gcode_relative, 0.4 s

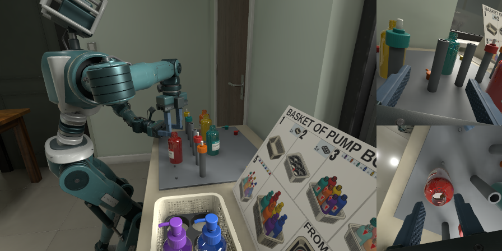R 254 -362 973, 0 0 -100, 98 22 0, 42. L 339 -228 895, 51 -86 0, -86 -51 0, 80. Base. Camera -114 -1010 1241, 52 78 -34, 82 -57 -4

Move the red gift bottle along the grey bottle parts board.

T1 G91 G1 X-0.9 Y-0.4 Z-2.3
